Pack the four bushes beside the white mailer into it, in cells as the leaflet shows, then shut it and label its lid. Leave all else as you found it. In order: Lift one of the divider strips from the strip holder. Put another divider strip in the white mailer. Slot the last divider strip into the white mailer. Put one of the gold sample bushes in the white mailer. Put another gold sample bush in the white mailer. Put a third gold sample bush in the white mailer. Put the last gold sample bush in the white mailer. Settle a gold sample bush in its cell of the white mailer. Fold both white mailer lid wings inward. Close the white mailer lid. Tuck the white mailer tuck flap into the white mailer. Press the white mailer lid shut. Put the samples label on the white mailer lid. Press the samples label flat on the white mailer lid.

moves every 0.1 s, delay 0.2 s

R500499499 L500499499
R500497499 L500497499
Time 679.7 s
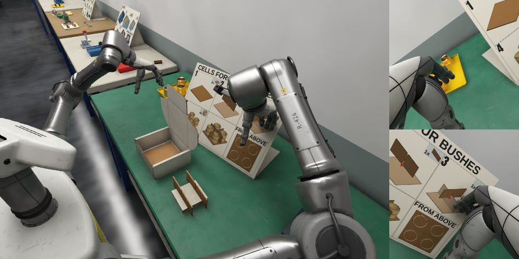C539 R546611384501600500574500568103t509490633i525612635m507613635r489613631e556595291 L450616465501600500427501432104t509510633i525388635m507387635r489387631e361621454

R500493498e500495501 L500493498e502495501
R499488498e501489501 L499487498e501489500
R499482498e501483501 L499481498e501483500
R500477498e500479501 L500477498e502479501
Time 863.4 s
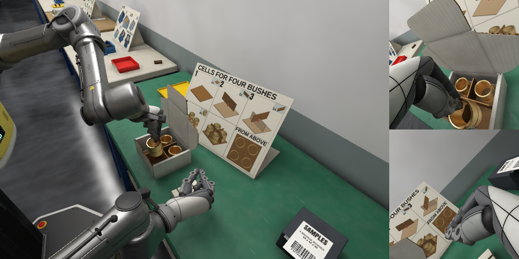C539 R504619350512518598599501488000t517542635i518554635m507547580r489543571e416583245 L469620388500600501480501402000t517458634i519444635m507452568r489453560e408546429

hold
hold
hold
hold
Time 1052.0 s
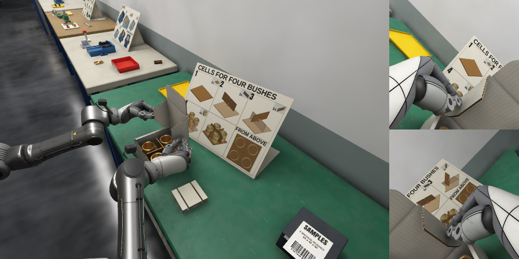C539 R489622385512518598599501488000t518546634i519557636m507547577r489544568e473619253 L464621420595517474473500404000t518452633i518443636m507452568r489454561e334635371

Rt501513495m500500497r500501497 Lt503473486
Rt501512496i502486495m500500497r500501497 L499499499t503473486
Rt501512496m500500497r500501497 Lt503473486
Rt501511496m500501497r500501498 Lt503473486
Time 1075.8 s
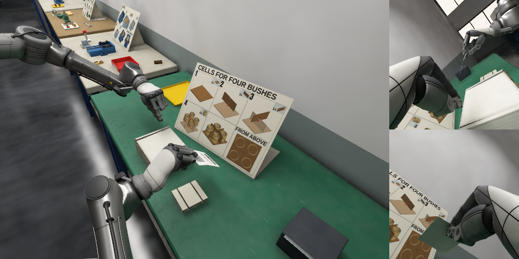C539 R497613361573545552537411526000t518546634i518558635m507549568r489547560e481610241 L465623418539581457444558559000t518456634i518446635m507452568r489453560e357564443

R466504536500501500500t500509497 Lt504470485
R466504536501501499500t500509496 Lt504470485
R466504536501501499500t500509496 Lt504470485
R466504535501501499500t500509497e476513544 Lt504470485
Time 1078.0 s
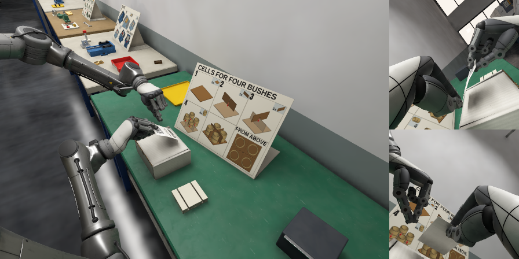C539 R465618396576542549536409523000t518546633i518557635m507549568r489547560e457629283 L465623418539581457444558559000t518456634i518446635m507452567r489453560e357564442

R499514497t500510497 L515505478t504470485
R498513497t500509496 L515505478t504470485
R496513497t500509496 L513506479t504470485
R496512497t500509496 L510508483t504470485
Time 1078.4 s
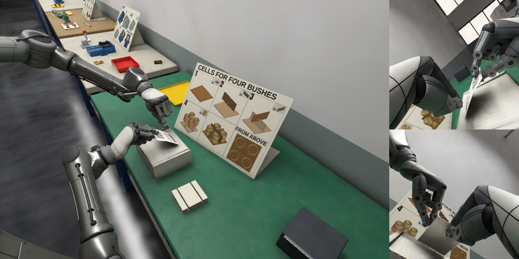C539 R465624395577541549535409522000t518546634i518557635m507549568r489547560e456630282 L471625410539581457444558559000t518456634i518446635m507452567r489453560e361567441

R496512497t500510497 L508510487t504470485
R496512497t500510497 L506511490t504470485
R497511497t500510497 L504511493t504470485
R498507498t500510497 L502510496t504470485
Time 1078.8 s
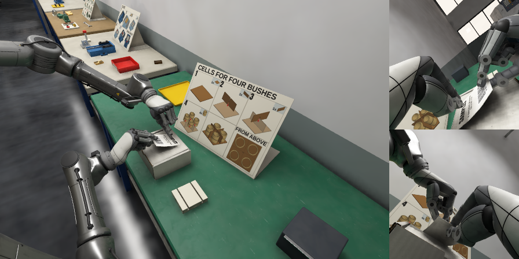C539 R463630395577541549535409522000t518546634i518557635m507549568r489547560e454631280 L476630404539581457444558559000t518456634i518446635m507452567r489453560e366570438

Rt500509496 L500509497t504470485
R500500499t500509496 L499508498t504470485
Rt500509496 L500507499t503470486
Rt500510497 L500507498t503471486
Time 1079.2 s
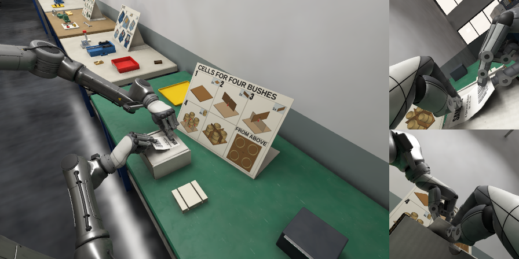C539 R463632394577541549535409522000t518546634i518557635m507549568r489547560e452631280 L477634402539581457444559559000t518455634i518446635m507452567r489453560e368574436

Rt500510497 Lt503472486
Rt500510497 Lt503473486
Rt500510496 Lt503473486
Rt500507497i501492497 Lt503473486
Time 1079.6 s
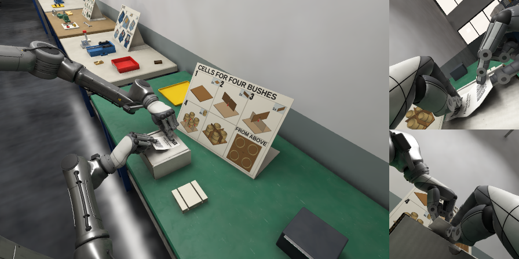C539 R463632394577541549535409522000t518546634i518557635m507549568r489547560e453631280 L477634403540581457444559559000t518453633i518444636m507452567r489453560e368574435

Rt500502499i500497499 Lt503473487
Rt500499500i500501500 Lt503473487
Lt503473487
Rt500499500i500501500 Lt503473487
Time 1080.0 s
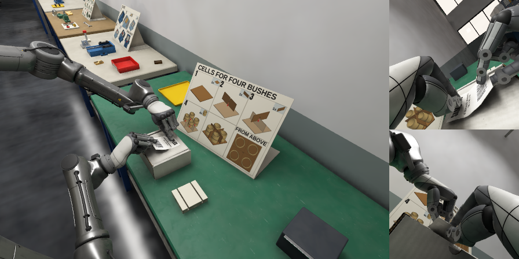C539 R463633394577541549535409522000t518545634i518557635m507549568r489547560e453631280 L477634403540581457444559559000t518453633i518444636m507452567r489453560e368574435

Rt500499500i500501500 Lt503473487
Rt500497500i500503500 Lt503473487
Rt499493500i499506500m500499503r500499503 Lt503473487
Rt499491500m500499505r500497506 Lt503473487
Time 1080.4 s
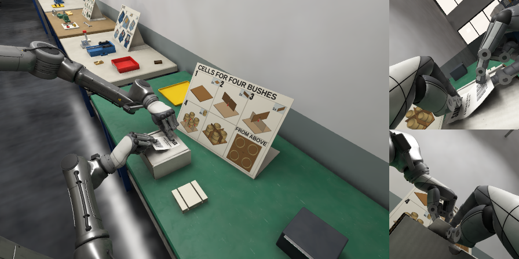C539 R463632394577541549535409522000t517544634i518559635m507549568r489547560e453631280 L477634403540581457444559559000t518453633i518444636m507452567r489453560e368574435

Rt499492500m500499508r500497507 Lt503473487
Rt499494500m500499507r500498507 L500504498t503473487
Rt499495501m500501504 L500500498t503473487
Rm500500502r500500503 L499495497t503473486
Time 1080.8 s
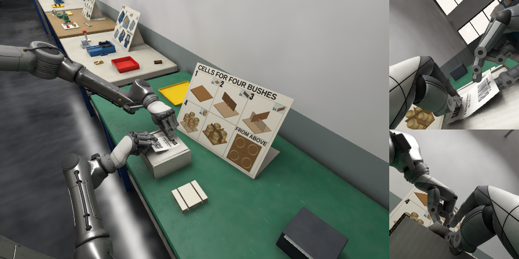C539 R463632394577541549535409522003t516536634i517565635m507547574r489544567e453631280 L477634403539581457444559559000t518453633i518444636m507452567r489453560e368574435

Rm500500502r500500502 L495492495t503472486
Rm500500502 L489491492t503472486
Rm499500502 L486496490t503471486
Rm499500502 L487501490t503471486
